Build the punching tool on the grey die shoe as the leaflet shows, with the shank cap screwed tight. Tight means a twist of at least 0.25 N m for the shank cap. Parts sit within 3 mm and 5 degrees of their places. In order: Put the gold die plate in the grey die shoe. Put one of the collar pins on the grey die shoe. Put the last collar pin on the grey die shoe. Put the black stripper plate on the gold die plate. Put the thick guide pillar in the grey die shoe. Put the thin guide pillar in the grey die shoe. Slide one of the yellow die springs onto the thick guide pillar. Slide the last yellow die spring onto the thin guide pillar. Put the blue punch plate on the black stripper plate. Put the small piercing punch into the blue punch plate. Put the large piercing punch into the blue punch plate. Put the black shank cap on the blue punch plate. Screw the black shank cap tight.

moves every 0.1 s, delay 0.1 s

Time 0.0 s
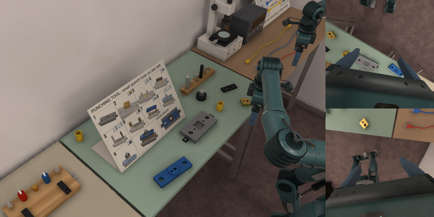C546 R647696526500600500538500593110e717638552 L587706450501600500463500407110e582662376

hold
R500500501
R501500503500502500500
R502500507500505501500
R504500512501508501500e510505501
R507500516501511501500e514506500
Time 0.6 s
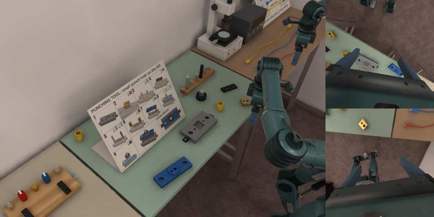C546 R647696527500600500541500591110e718640552 L587706450501600500463500407110e582662376

R508500519500513502500e517511501
R509502522500515502500e518515503
R511504524500517502500e518517503
R512506524499519502500e519520503
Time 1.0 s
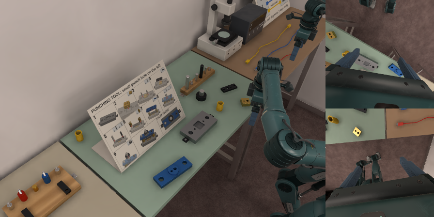C546 R650696536497600501558501582110e725644553 L587706450501600500463500407110e582662376

R512508522499520502500e517523504
R511511521499519501500e514525505
R510514520498519500500e511527506
R508516517497518500500e508528506
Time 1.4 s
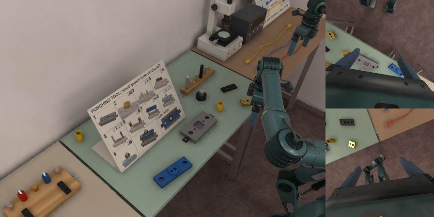C546 R655700545494600500579505562110e732655555 L587706450501600500463500407110e582662376

R505517514497517500500e503529507
R503517511498515499500e500527507
R500517508499514498500e495526508
R497516506499512498500e492523508
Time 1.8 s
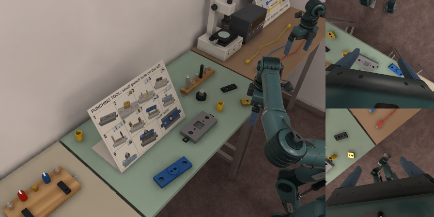C546 R658707552494600497592507539110e734667558 L587706450501600500463500407110e582662376

R495515504499510498500e491519507
R494514503500509497500e489518508
R494511502501508497500e487516508
R493508501502506498500e488511505
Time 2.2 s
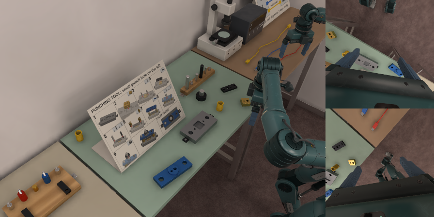C546 R656714554497600497597504523110e730676561 L587706450501600500463500407110e582662376

R494507500502505498500
R495506500501504498500
R497503501501502499500
R498502501501501500500
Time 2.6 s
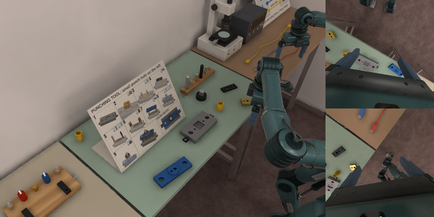C546 R653717554500600499599501515110e726680563 L587706450501600500463500407110e582662376

hold
hold
hold
B501501499
B503504498
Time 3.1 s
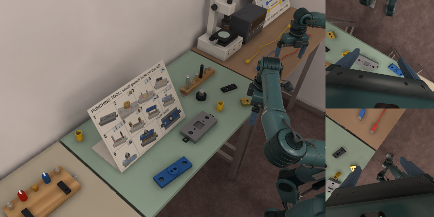C546 R652718554500600500599500514110e725681563 L587706450501600500463500407110e582662376

B506507495
B509511493
B512514490
B515517488
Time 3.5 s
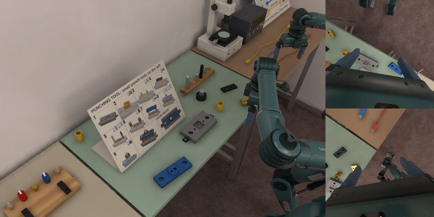C546 R650718553499600500599501512110e723681561 L583706450500600500461500408110e578662376

B518520486
B520523484
B523527482
B524529481
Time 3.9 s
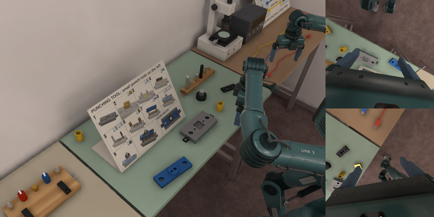C546 R645718549499600500600501508110e719681554 L573706449500600500457500410110e565662376

B526530479
B529532477
B531534476
B531536476
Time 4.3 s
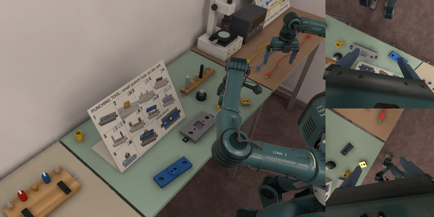C546 R636718544499600500600501501110e711681544 L558706449500600500451500413110e546662376

B531536475
B532537474
B533537474
R499500500 B533538474
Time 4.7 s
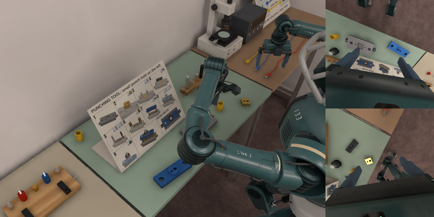C546 R626718538499600500600501493110e700681533 L541706450500600500445500417110e523662378

B533537474
B533537474
B531535476
B530534477
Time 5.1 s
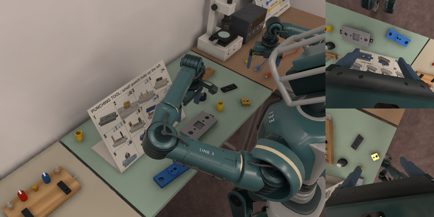C546 R614717533500600500599500485110e688681523 L522706452500600500438500421110e499662382

B529533477
B527531478
B525529480
B523527482
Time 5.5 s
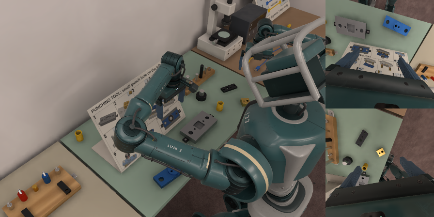C546 R604717530500600500598500479110e677681514 L507706455500600499433500426110e479662387

B520524484
B518521485
B516518487
B513515490
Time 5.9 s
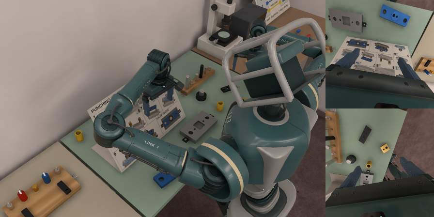C546 R597717528500600500597500474110e668681508 L496706458500600499429500429110e464662392

B510512492
B507508495
B504504497
hold
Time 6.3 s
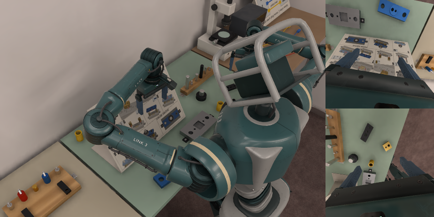C546 R594717527500600500596500472110e664681506 L491706459500600499428500431110e457662394

hold
hold
hold
hold
R505510500500510500460 L497500497500487500500
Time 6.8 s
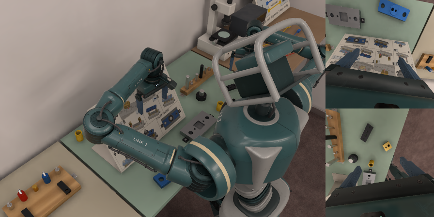C546 R594717528500600500596500472110e664681505 L492706460500600499428500431110e456662395

R510521499500521500460 L495500494500473500500
R513529498500529500460 L494500492500469500500
R514533498500533500462 L493500493500469500500
R514535499500534499500 L493500493500468500500
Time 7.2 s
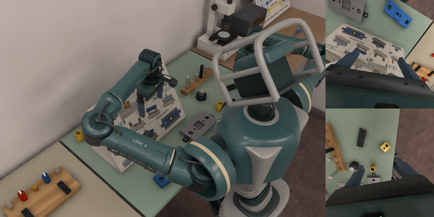C546 R597726527500600500585500447087e668677501 L490706458500600499453500412110e456661392

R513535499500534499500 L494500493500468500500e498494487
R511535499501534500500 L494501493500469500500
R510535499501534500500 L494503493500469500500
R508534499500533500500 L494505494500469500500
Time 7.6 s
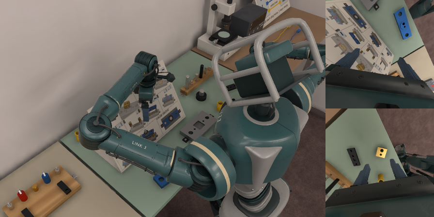C546 R603741527500600500546500411058e670672497 L487707454500600500500500400110e455659387

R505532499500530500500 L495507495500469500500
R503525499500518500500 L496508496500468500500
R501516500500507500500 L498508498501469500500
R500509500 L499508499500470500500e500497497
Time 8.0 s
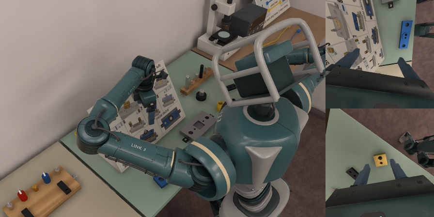C546 R605755526500600500507500400058e670673498 L485709452500600500546500411110e454660384

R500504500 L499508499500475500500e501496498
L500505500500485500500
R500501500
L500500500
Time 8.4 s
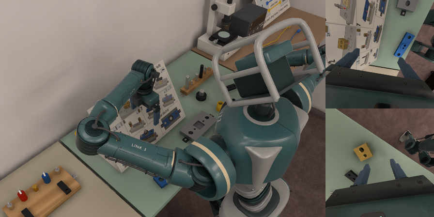C546 R605757526500600500505500400058e669674499 L484712452500600500575500433110e454659383

hold
hold
R507499508500496500500
R514499515500492500500
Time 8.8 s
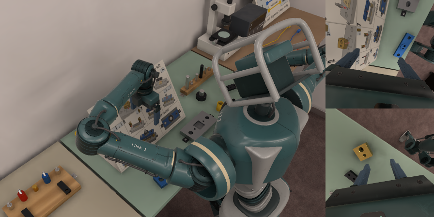C546 R605758527500600500506500400058e669674499 L484712452500600500575500434110e454659383

R518500519500490500500
R518501520501489500500
R515501515501491500500
R510502510500494500500
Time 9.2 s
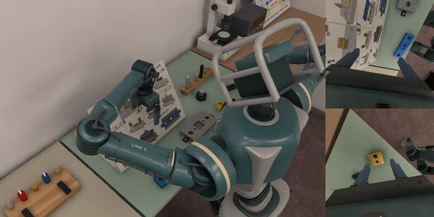C546 R613758535500600500521500402058e670672498 L484712452500600500575500434110e454659383

R504502505
R501502501
R500502500
hold
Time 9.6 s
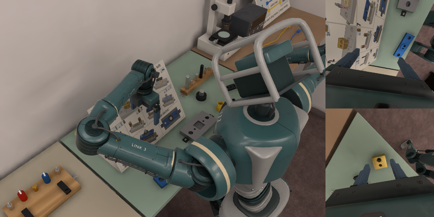C546 R615758537500600500525500403058e670672497 L484713452500600500575500434110e454659383

hold
hold
R500505500
R499510500500499500500
R499510500
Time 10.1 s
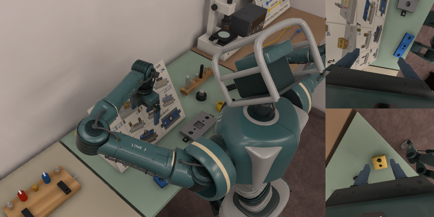C546 R615759537500600500525500403058e670672498 L484712452500600500575500434110e454659383

R500507500
R500505500
R500504500
hold
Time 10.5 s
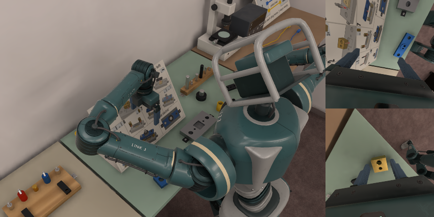C546 R614763537500600500526500403058e669673499 L484712452500600500575500434110e454659383

hold
R500500500
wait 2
R500500500500500500460
R500500499500500500460
R500500499500500500460
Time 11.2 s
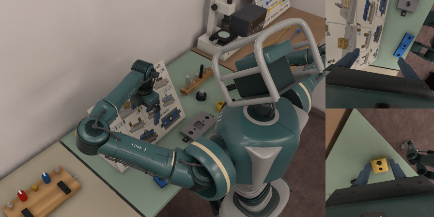C546 R614764537500600500526500403052e669674499 L484712452500600500575500434110e454659383

R500500500500500500460
R500500500500500500460
hold
R499494500500499500500
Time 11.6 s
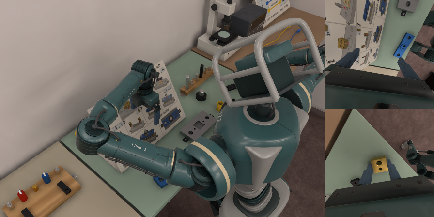C546 R614764537500600500526500403040e669674499 L484712452500600500575500434110e454659383

R498482499500498500500
R491471494500496500500
R479465485500493500500e502500497
R468470477500491500500
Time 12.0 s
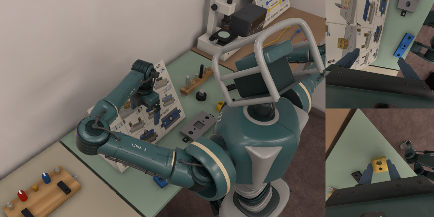C546 R612755534500600500530500405040e670671497 L484712452500600500575500434110e454659383

R461480472500491500500
R457490469499491500500
R455495468499490501500
R454498468499490501500
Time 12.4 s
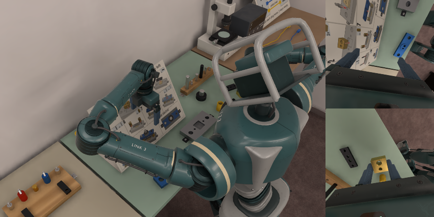C546 R594747522500600500544500410040e667678502 L484712452500600500575500434110e454659383

R455500468500491500500
R455500467500491500500
R456500468499491501500
R456500468499490501500e447533519
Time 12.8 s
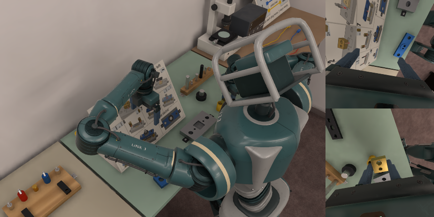C546 R575747508500600500556500417040e652695513 L484712452500600500575500434110e454659383

R456500467500490500500e441530516
R456501467500491500500e439524512
R456503468499491501500e439512508
R461506471499491501500e446500506
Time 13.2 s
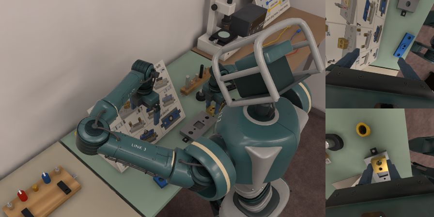C546 R556747494500600500568500426040e627708520 L484713452500600500575500434110e454659383

R468510476500493501500e457500502
R479512484500495501500e472504498
R490513492
R498511499500499500500
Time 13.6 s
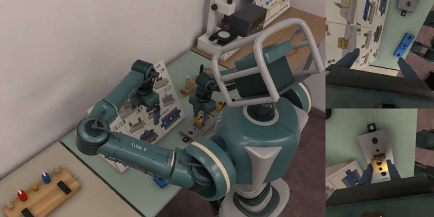C546 R543752485499600500575500433040e608710522 L484713452500600500575500434110e454659383

R501507500
R500502500
R500500500
hold
hold
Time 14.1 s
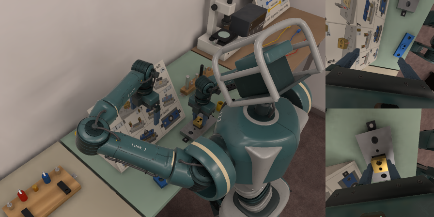C546 R543755485500600500575500434040e608711521 L484712452500600500575500434110e454659383

R500501500
R501502500
R501503500
R501503500
R501503500
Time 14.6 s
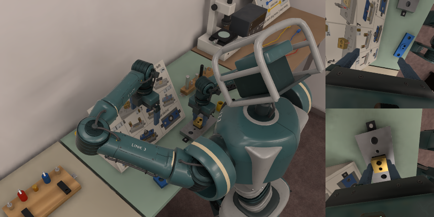C546 R543756485500600500575500434040e609712521 L484713452500600500575500434110e454659383

R500503500
R500502500
R500502500
R500504500
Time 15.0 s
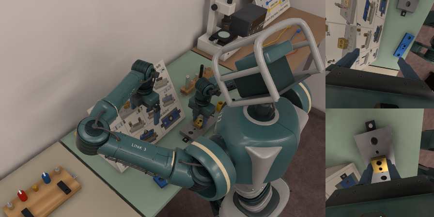C546 R544757485500600500575500434040e609712521 L484713452500600500575500434110e454659383

R500505500
R500505500
R500504500
R500502500
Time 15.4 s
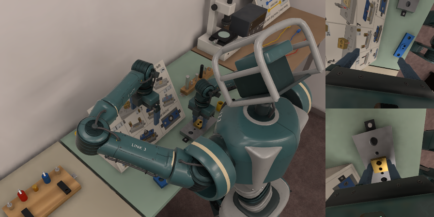C546 R544759485500600500575500434040e609713520 L484712452500600500575500434110e454659383

hold
hold
R500502500500500499513
hold
R500502500
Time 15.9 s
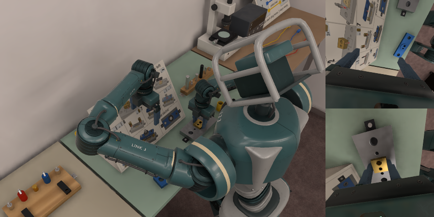C546 R544760485500600501575501434041e609713520 L484712452500600500575500434110e454659383

hold
R500496500
R500485501
R499472506499502500500
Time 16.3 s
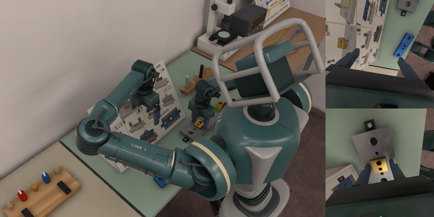C546 R544759484500600501575500434053e609713520 L484713452500600500575500434110e454659383

R499462513499504500500
R498462524500504500500e504470510
R498470536500504500500e510469509
R497480545500505500500
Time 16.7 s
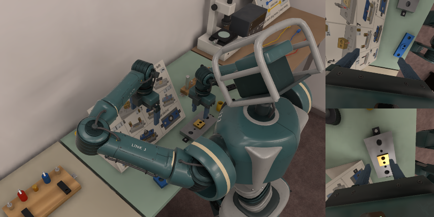C546 R543745491500600500572500430053e609704523 L484712452500600500575500434110e454659383

R497488550500505500500
R497494550500505500500
R497498551501505500500
R497500551501504500500
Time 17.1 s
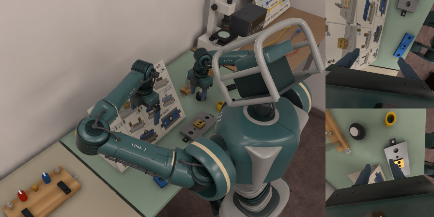C546 R542738511500600499566499425053e614698525 L484712452500600500575500434110e454659383

R497501551501504500500
R497501550501505500500
R497500551500505500500
R497503550500504500500
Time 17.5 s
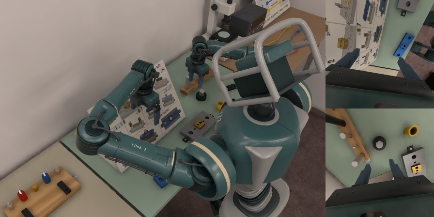C546 R540738534500600500561500421053e614696525 L484712452500600500575500434110e454659383

R497508548501504500500
R498515538501504500500
R499524519
R499526505
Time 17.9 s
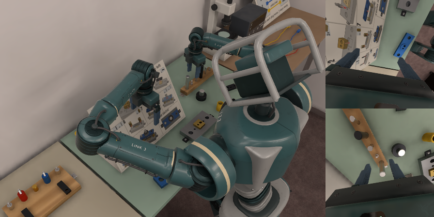C546 R539741554500600499556499417053e608696525 L484713452500600500575500434110e454659383

R500520500
R500512500
R500507500
hold
